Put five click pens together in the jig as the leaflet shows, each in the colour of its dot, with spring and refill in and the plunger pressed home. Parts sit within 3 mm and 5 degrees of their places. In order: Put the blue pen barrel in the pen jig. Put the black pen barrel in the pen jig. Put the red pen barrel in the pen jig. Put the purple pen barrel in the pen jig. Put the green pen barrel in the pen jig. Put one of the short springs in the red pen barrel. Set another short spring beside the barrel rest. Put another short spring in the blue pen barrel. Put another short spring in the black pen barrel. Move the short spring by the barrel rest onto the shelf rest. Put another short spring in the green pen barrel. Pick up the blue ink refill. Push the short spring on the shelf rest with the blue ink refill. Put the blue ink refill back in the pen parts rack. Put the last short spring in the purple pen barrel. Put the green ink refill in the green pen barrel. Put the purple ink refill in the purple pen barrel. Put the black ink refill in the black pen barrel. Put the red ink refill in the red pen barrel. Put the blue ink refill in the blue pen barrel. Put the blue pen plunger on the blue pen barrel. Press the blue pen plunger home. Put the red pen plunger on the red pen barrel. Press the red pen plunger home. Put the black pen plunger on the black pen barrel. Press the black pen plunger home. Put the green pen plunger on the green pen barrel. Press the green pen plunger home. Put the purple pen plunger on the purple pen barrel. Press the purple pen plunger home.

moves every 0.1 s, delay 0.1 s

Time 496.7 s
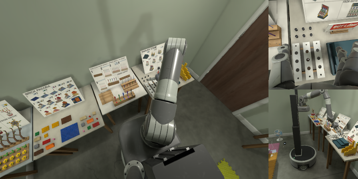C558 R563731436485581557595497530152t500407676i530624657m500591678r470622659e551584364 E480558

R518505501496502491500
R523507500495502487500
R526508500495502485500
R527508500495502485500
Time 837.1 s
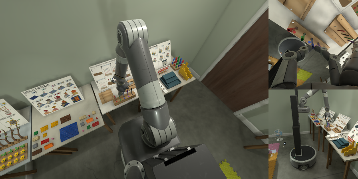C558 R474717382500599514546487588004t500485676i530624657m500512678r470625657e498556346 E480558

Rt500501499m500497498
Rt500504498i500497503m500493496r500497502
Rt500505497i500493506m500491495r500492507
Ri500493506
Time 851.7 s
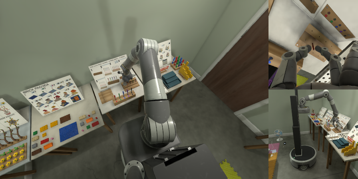C558 R480737424498599514546489588010t500482676i530624657m500516678r470624658e516587368 E480558

hold
hold
hold
hold
hold
R501500500
R502499500
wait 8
Rt500505500m500495500
hold
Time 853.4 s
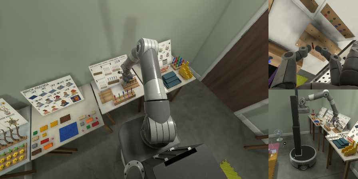C558 R481737424498599514546489588010t500482676i530624657m500516678r470624657e517587368 E480558

Rt500505500m500495500
Rt500505500m500494500
Rt500502499m500497498
Rt500504498i500498502m500492496r500496504
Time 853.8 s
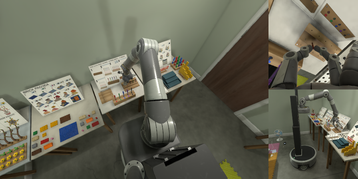C558 R481736424498599514546489588002t500486676i530624657m500512679r470624657e517587368 E480558

Rt500505497i500493506m500491495r500493506
Ri500491508r500493506
Rt500506498i500491507m500491497r500492506
Ri500491507r500492506
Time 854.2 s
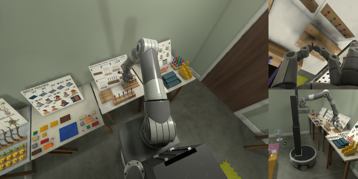C558 R481737424498599514546489588001t500487676i530619662m500511678r470619662e517587368 E480558

Ri500493505r500492506
Rr500492505
Rm500491496r500492505
Ri500499501r500494504
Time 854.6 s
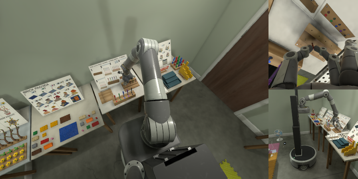C558 R481737424498599514546489588001t500487676i530609670m500511678r470610669e517587368 E480558

Ri500498501r500493504
hold
R500498500i500500499r500498501
R500492500r500498501e500493500
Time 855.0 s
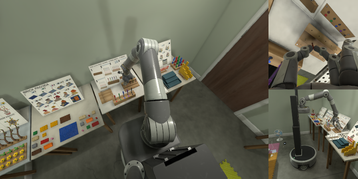C558 R481737424498599514546489588000t500487676i530604673m500511678r470601674e517587368 E480558

R500484500e500485500
R500480500e500480500
R500482499e499482501
R500489500e499489501
